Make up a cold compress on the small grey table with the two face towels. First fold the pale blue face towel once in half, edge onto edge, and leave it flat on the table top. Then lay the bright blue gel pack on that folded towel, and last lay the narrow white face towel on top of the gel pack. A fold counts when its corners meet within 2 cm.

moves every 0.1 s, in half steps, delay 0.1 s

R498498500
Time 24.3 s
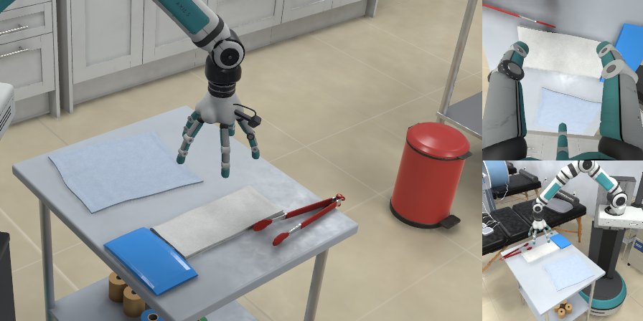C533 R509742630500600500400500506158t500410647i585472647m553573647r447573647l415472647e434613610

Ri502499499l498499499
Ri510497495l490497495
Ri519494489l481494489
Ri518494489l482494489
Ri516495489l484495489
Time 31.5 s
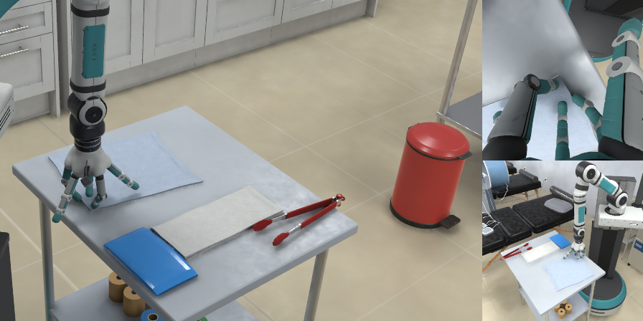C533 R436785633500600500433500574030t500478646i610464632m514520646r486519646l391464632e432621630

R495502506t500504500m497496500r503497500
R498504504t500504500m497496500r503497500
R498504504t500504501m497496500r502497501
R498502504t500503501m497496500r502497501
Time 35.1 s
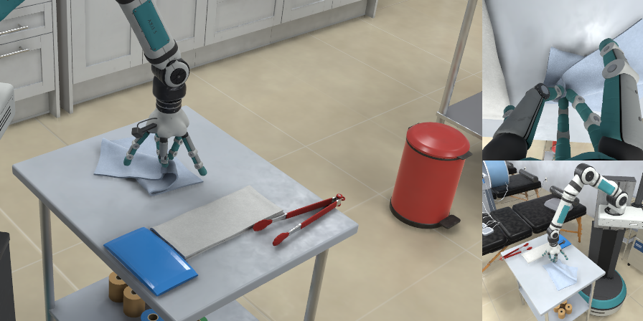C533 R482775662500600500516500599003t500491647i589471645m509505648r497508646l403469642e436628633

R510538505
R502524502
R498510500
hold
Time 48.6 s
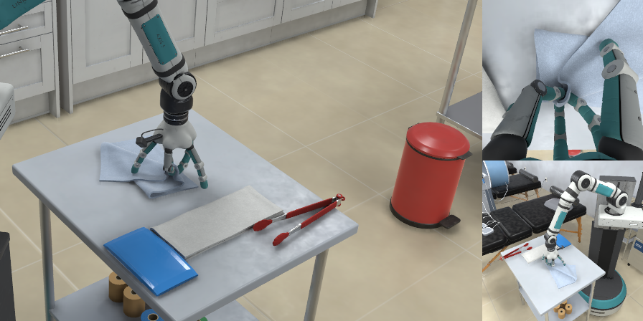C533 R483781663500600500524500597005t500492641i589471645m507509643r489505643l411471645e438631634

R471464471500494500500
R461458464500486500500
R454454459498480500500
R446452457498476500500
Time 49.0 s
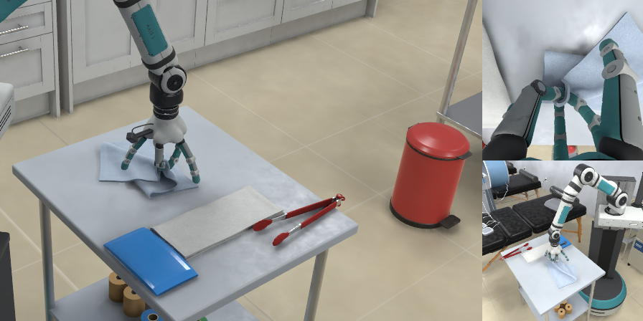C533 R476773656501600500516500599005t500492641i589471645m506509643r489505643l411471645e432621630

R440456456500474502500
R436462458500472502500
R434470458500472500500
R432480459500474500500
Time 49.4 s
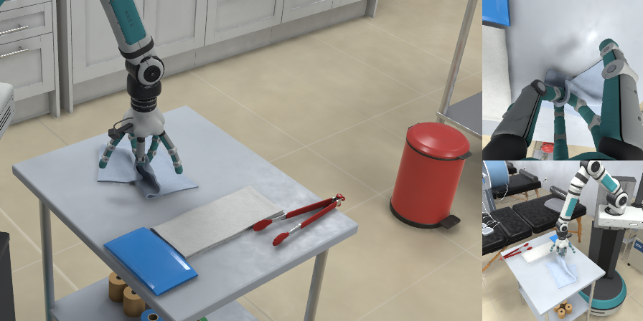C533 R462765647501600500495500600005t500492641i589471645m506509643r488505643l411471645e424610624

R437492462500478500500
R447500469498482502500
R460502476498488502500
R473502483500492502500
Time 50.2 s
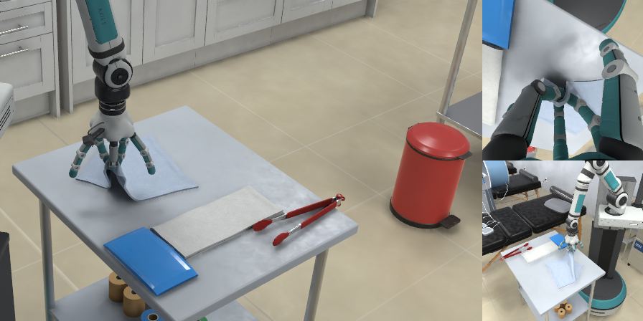C533 R449764640500600500480500598005t500493641i589471645m506510643r488504643l411471645e419606622

hold
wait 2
R511498507500504498500
R525498514500508498500
R540498524500512500500
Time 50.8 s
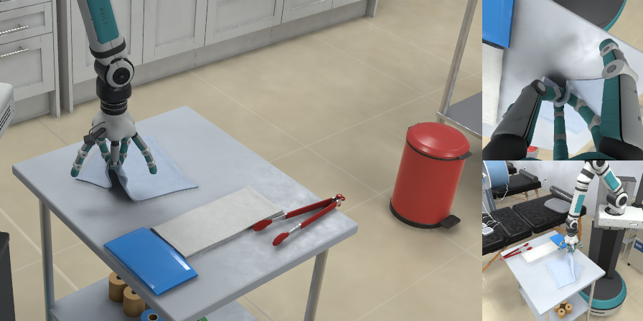C533 R452764642500600500483500599005t500493641i589471645m506510643r488504643l411471645e420607622

R549498529500518500500
R559502534500524500500
R563506534500526500500
R563516534500528500500
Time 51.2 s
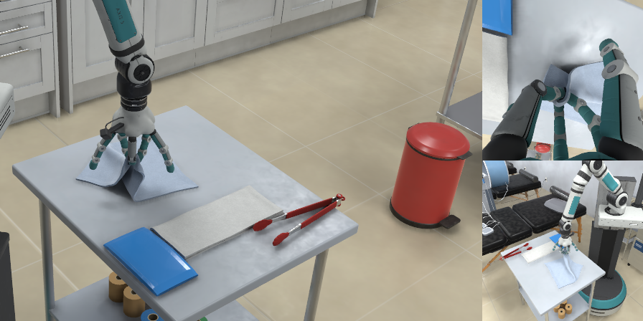C533 R464765648500600500499500600005t500492641i589471645m506509643r488505643l411471645e425611625

R561526534500528498500
R557538534500528498500
R549544529502526498500t500515489
R536548520502522498500
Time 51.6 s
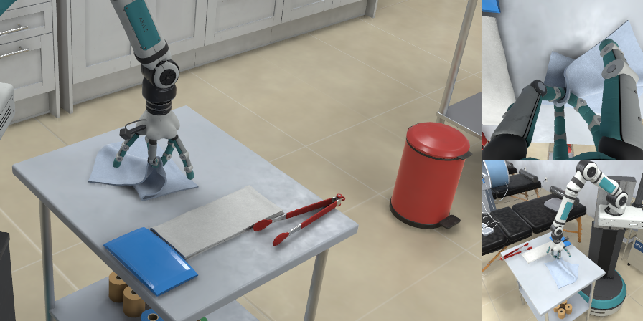C533 R477773655500600500520500598005t500492641i589471645m506509643r489505643l411471645e433622629

R523546512500516498500
R510538505500510500500
R504528502
R500514498
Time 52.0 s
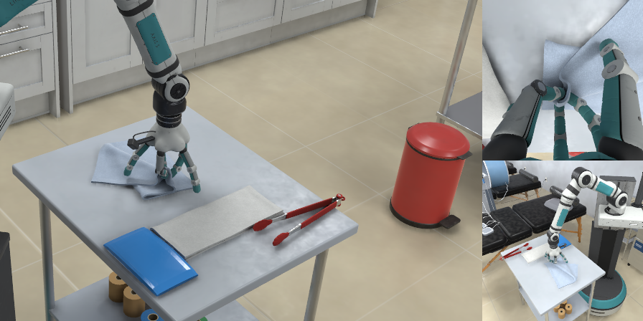C533 R480782657500600499528501596005t500492641i589471645m507509643r489505643l411471645e438630632

hold
hold
hold
hold
R498498500t500506495i506498497m494492494r510496494l494498497
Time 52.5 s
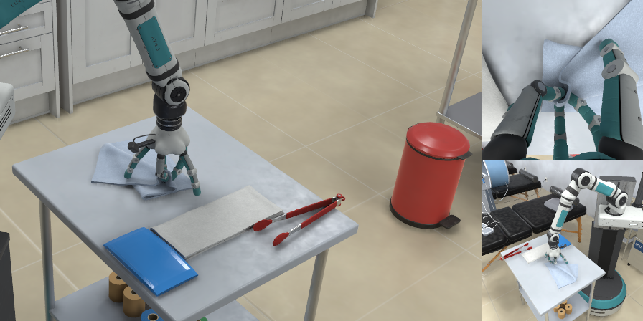C533 R480782657500600500528500596005t500492641i589471645m507509643r489505643l411471645e438630632

Rt500490502i516494490m504505500r501509500l487496492
Rt500478505i517494489m511515503r494519503l482494489
Rt500476506m512517503r493521504
Ri511497491m510515503r491518504l489497492
Rt500494502i508498493m504507502r496507502l493498494
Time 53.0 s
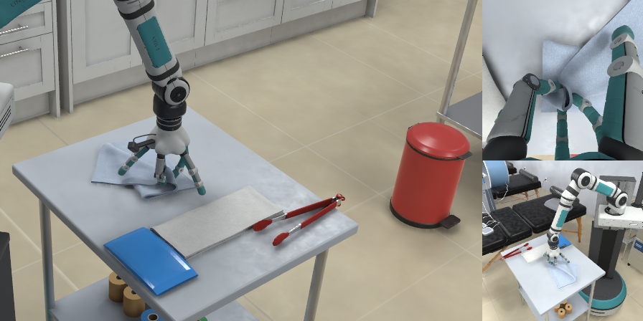C533 R480782657500600500528500596039t500471646i606466635m516522646r484522646l393465635e438630632

Ri506498495m501502501
Rt500501500m500499500r500499500
hold
hold
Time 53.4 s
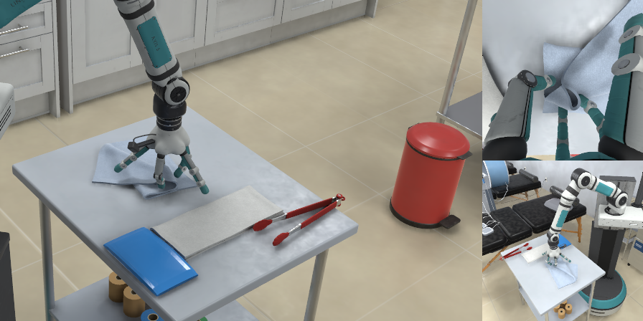C533 R480782657500600500528500596047t500469647i613463629m518525646r481526647l388464630e438630632

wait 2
R502484500t500501500
R508468505t500505498i499500501m498497499r502497499l501500501
R509454507t500502500i499500500m499500500r501499500l499500499
R509444507t500502499m499499499r501498499
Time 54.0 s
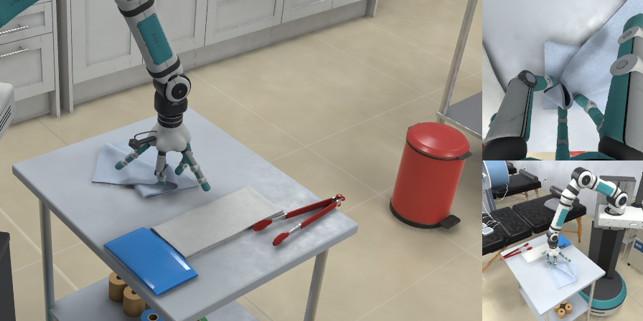C533 R482778658500600500528500596043t500471646i613463629m518524646r482525646l388464630e436627631

R506428505t500506498i498501502m497496498r503495498l503501503
R496418502502504500500t500500501i502499498m500500501r500499500l500500499
R468432497502524500500t500503499i502499498m498498499r502498499l502500502
R440456492500548500500t500496502i504499496m501502502r499502502l499499499
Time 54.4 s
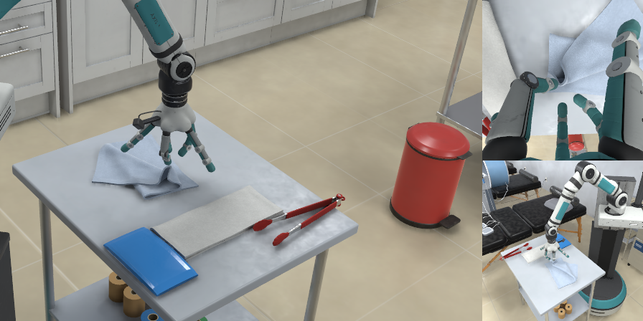C533 R482763659501600501531499595038t500474646i609464632m516522646r484522645l389464631e429616627

R432478492500560500500l497499497
R434490494500564500500l497499497
R438498494500564502500
R442502495500564502500
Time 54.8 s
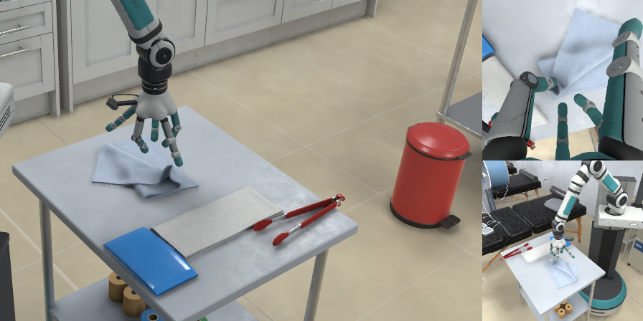C533 R468759658501600500569499573042t500471647i610464632m517524647r483524647l388464630e422610627

R444506493500564500500
R444510493500564500500
R446518493502564500500
R448526495502564500500
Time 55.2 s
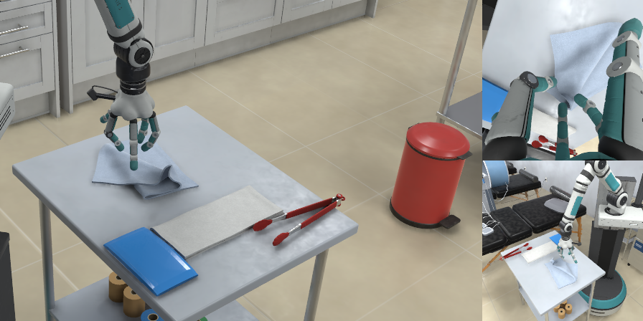C533 R456761657501600500595499533042t500471647i610464632m517524647r483524647l389464631e418608628

R452538495500566502500
R456548496500562502500
R466554495500544500500
R476550496502524500500
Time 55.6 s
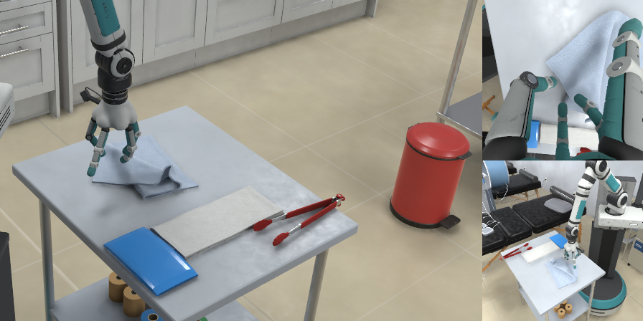C533 R446770657500600500599500487042t500471647i610464632m517524647r483524647l389464631e420613634

R484540498502510500500
R490530499
hold
R498504498
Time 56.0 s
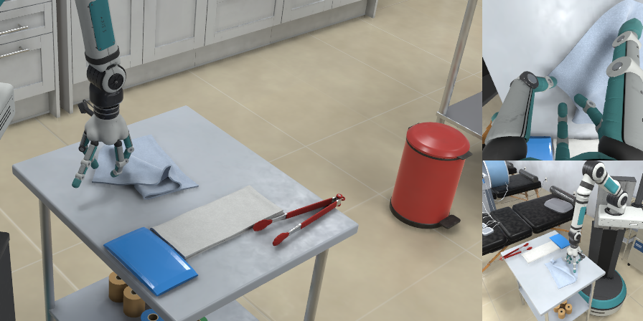C533 R444778656500600500598500480042t500471647i610464632m517524647r483524647l389464631e423618638

hold
R498498498
Rt500502500m499498500r502498500
R500502498t500504499i503499497m498497499r502497499l499500499
R502508498500502500500t500502500m499498500r501498500l498500498
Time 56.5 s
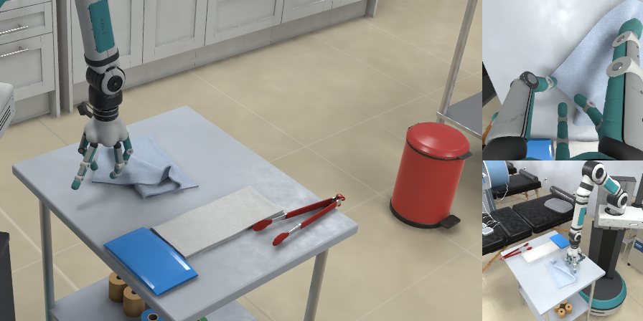C533 R443779656500600500598500480039t500473647i610464632m516523647r484523647l389464631e423618638

R502512498500504500500l498499498
R500512498500504500500l497499497
R500510498
R500508498500502500500
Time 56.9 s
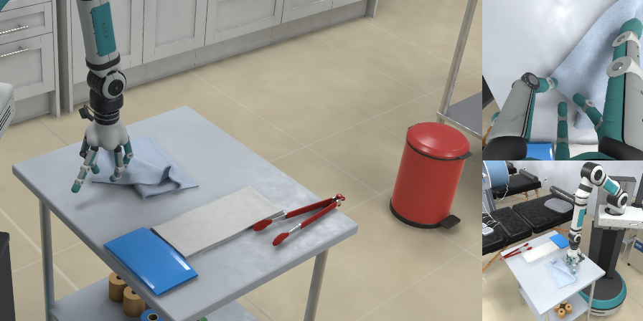C533 R444781656500600500598500478038t500473647i610464632m516522647r484522647l388464630e424620639

R500510498500504500500
R500510498
R500510498500502500500
R500510498
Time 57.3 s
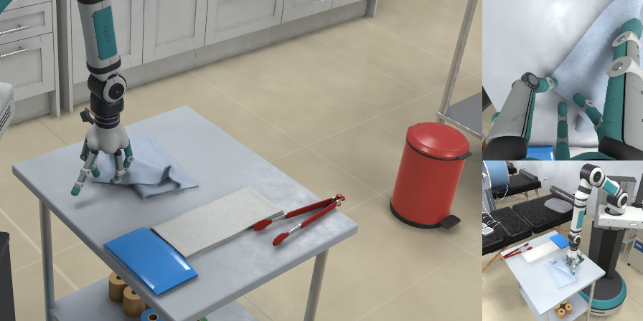C533 R444784656500600500597500476038t500473647i610464632m516522647r484522647l388464630e426622640

R500510498
R500510500
R498498498
Rt500499500
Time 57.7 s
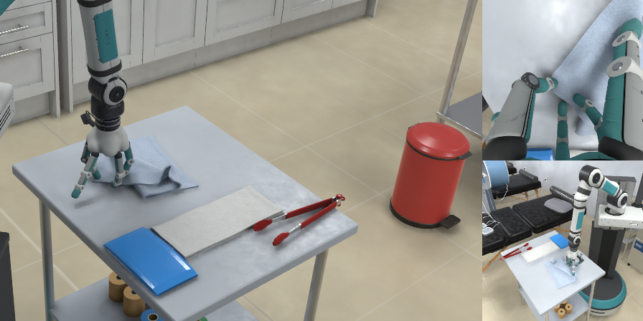C533 R444785656500600500597500476037t500474646i610464632m516522647r484522647l388464630e426623640

R500500498
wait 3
Rm499500500r501499500l499500499
R500500500t500503501m497497500r503496500
R500502500t500504501m497496500r504495500
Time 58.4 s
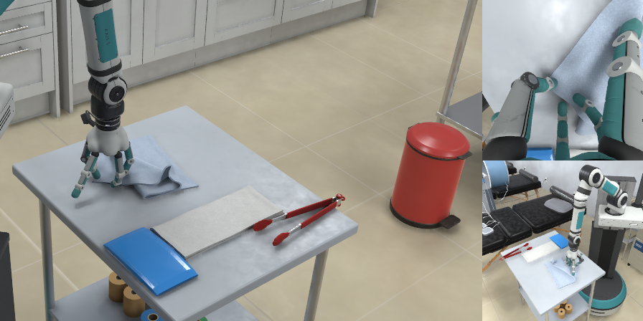C533 R444785656500600500597500476037t500473646i610464632m516521647r484521647l389464631e426623640

R502504500t500505500m497496500r504495499l498499498
R502506500t500506500m497495500r504495499
R504504498t500505500m497496500r504495500
R504504498t500504500m497496500r503496500
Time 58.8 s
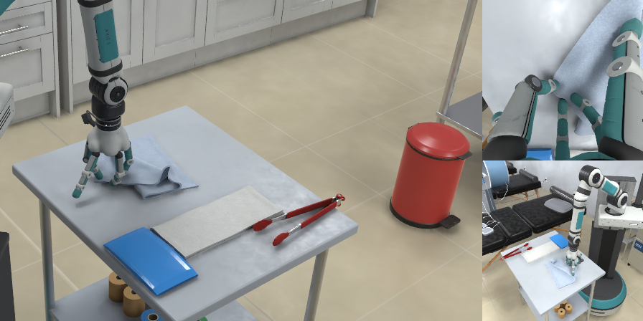C533 R445785657500600500597500476024t500480646i610464632m512517647r488516647l389464631e427624640

R504504500t500504500m497496500r503496500
R504502500t500504500m497496500r504495499
Rm497496500r504495499
R502504498t500504500m497496500r504495499
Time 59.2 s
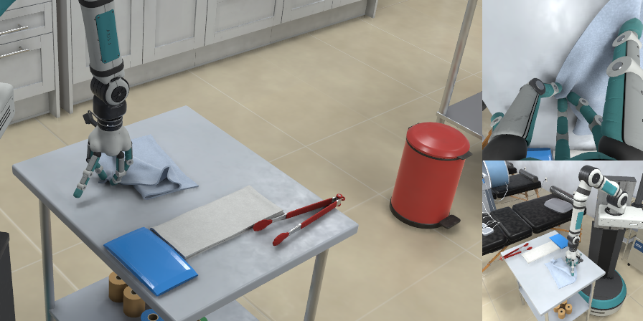C533 R446785657500600500597500476013t500486646i610464632m509512647r491511647l388464630e427624640

R502504500m497496500r504495499
R502504500t500504500m498498500r505496499
R502504500t500504501m500501500r506495501
R504506500t500499500r507495501
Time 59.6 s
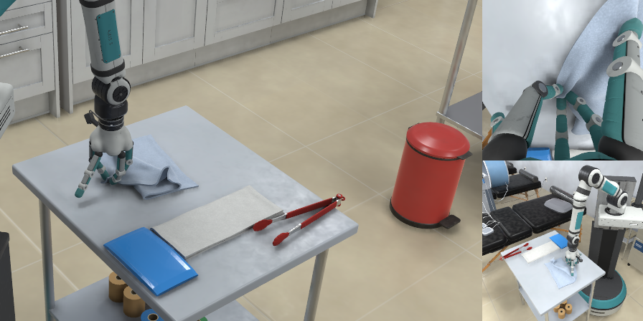C533 R447785657500600500597500476008t500488647i610464632m508509647r491508648l388464630e427624640

Rt500512493i501499499m492491494r510490492l501500501
R502508500t500523484i499500501m485482487r515483483l503501503
Rt500530478i495501504m482477481r518479476l506502506
Ri493502506m483479482r518479478l508503506
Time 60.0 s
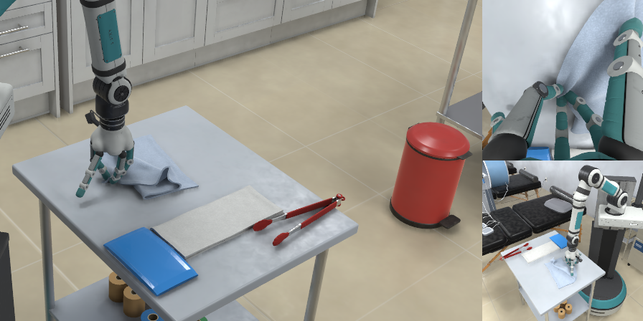C533 R447785657500600500597500476003t500490646i610464632m507507646r494506648l389464631e427624640

Rt500527480i493503506l507502506
Ri494502505r517478479l506502505
R500498500l506502504
R500490500i497501502
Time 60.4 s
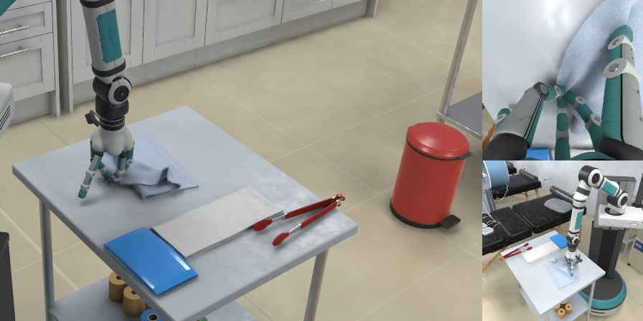C533 R447785657500600500597500476003t500490646i602467638m507506646r494507648l397467638e427624640

R502478502l502501502
R503458510500504500500l504501502
R506438521500510500500i498501502l505502503
R513432537500518500500i497501502l503501502
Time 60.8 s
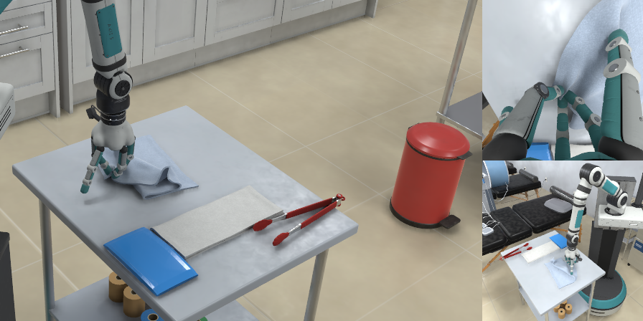C533 R448779659500600500596500474002t500490646i600467640m507507646r495507648l403468641e423618638

R519434556500526500500i498501501l503501502
R523446571500530500500i500500499l503501501
R526460581500532502500l501500500
R530478585500534502500l501500500
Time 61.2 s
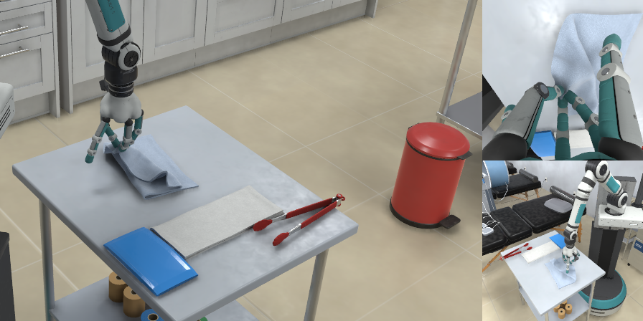C533 R452766672500600500590500456002t500491646i594469643m507506646r496507648l407470644e418614638

R530498587500536500500l503501501
R528522583500534500500
R525544577502532500500
R521556558502528498500
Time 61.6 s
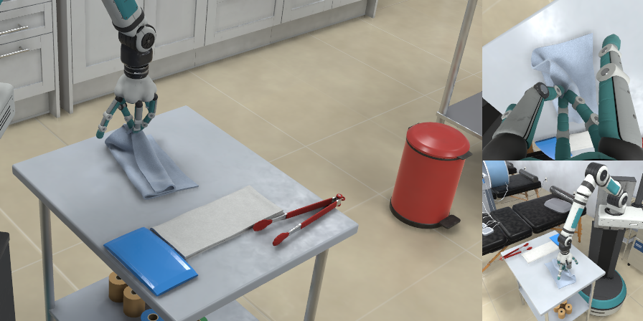C533 R459768690499600499575500434002t500491646i595469643m507506646r496507648l410471645e420624647

R513560537502522498500
R506552519502512498500
R503540508502506500500
R502524502
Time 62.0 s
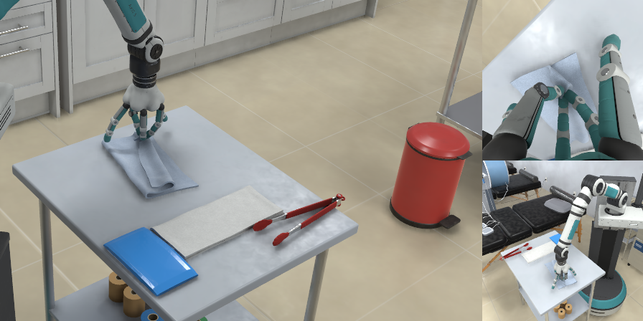C533 R462780698500600500566500425002t500491646i594469643m508506646r496507647l410471645e424635653

hold
R498500498
hold
hold
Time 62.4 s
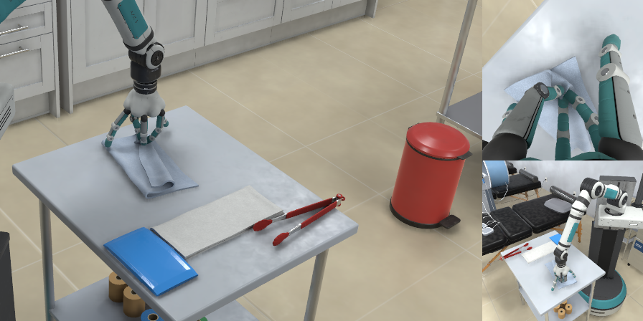C533 R462782698499600500565500424002t500491646i594469643m508506646r496507647l410471645e424636653

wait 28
Rt500525481i507498495m483481482r514477480
Rt500516488m488489489r508486487l494498497
Rt500497497i513496490m500505498r496503497l484495491
Rt500483501i518494486m508516500r487515501l485495491
Rt500480502m509517501r486516500l485495490
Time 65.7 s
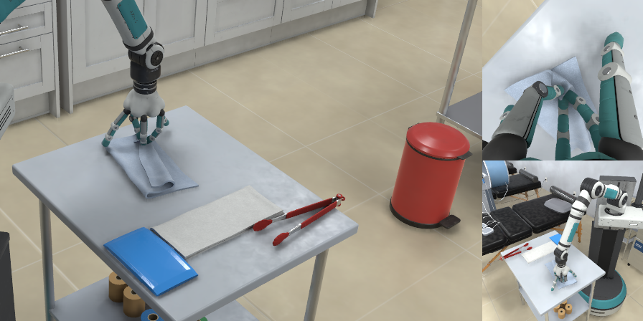C533 R462782698500600500565500424010t500487644i602467639m509510645r493511645l398467638e424636653

Rt500481503m510516502r488515501l491497492
Rt500492501m505507501r495507500l492497493
Rt500499500r499502500
Rl497499497
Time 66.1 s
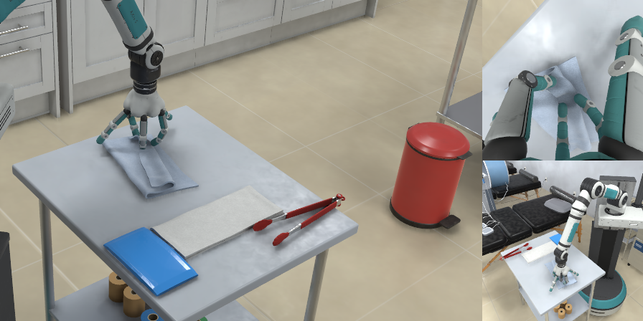C533 R462782698499600500565500424042t500470647i612464630m517524647r483524646l388463630e424636653

hold
hold
R504486500500496498500i501500499
R508472505500492498500t500506497i499500500m497495498r503496498l501501502
R510464505500482500500t500512495i497501503m494491496r506492496l504501504
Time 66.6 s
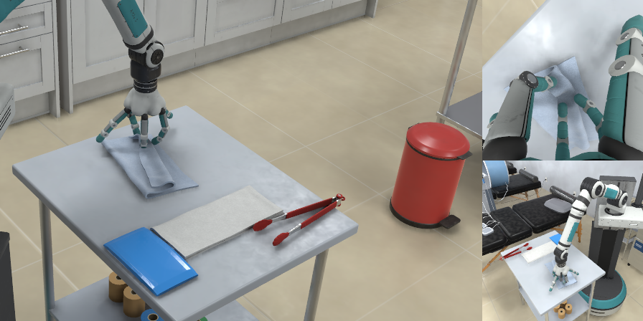C533 R463779699500600500567500426040t500472646i611464631m517523646r484523646l388463629e424634653

R510460505500472500500t500514494i494502505m492489495r507490495l506502505
R510454505500462500500t500496502i504499496m501502501r498502501l499500499
R504468502500472500500t500492504i504499496r496505503
Ri506498495
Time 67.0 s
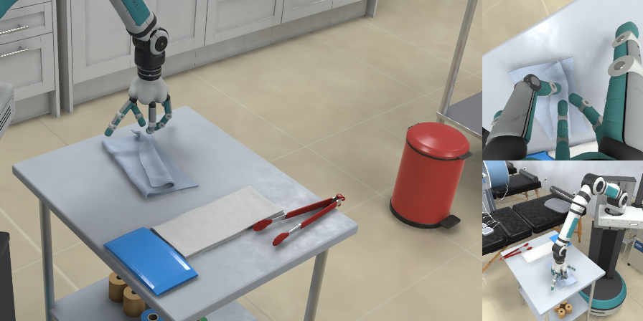C533 R465771700500600500582500443031t500476645i610464632m514519645r486519645l389464631e422630651

Rl498499498
R498498498500500500500
R498490496500492500500
R497482492500480500500
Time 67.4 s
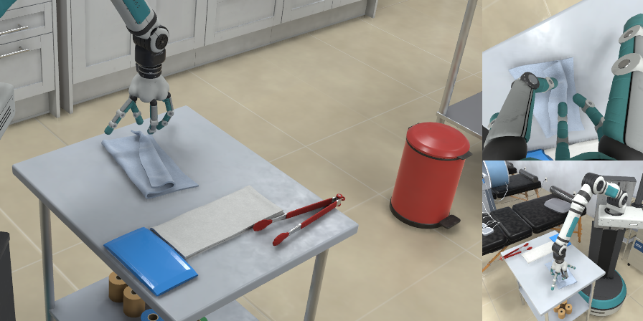C533 R465771700500600500584500445038t500473646i613463629m516522646r484522646l387463629e422630650

R497478488500472500500
R495478487500470500500
R495478487500472500500
R497476488500472500500
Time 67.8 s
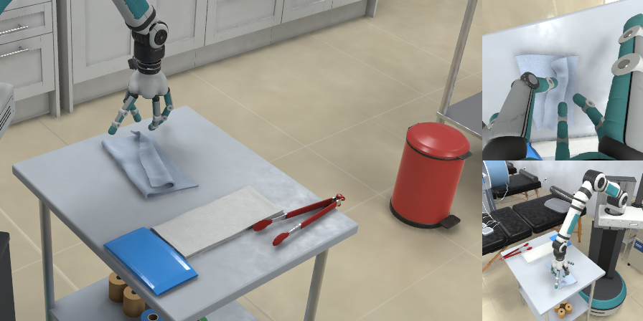C533 R464767698500600500593500464038t500473646i613463629m516522646r484522646l387463629e421626648

R490482475500460500500
R484490458500446500500
R477498446498438500500
R477502444500436500500
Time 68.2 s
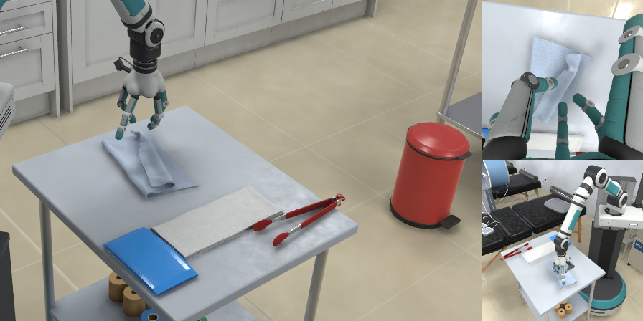C533 R461765690500600500600500500038t500473646i613463629m516522646r484522646l387463629e419621644

R477512442500436500500
R479522442500436500500
R484534454498446500500
R495540471498462500500
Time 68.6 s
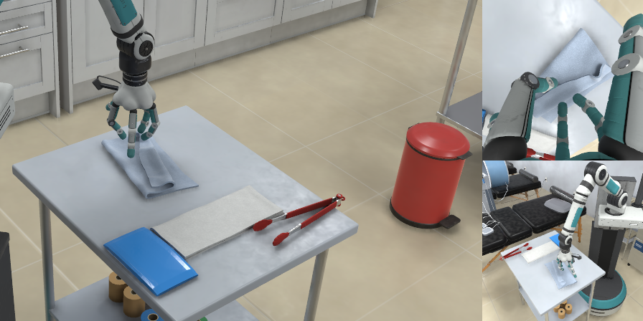C533 R457769679500600500590500544038t500473646i613463629m516522646r484522646l387463629e420619642

R499540486500480500500
R504532496500492500500
R502518500
R500506500
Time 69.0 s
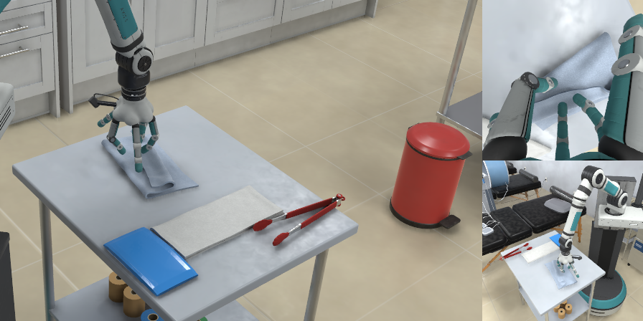C533 R457777678500600499585500552038t500473646i613463629m516522646r484522646l387463629e423624644

hold
hold
hold
R498502498502500496500t500504500m498498500r502497500
R498506498507500493500t500507500m496495500r504495500
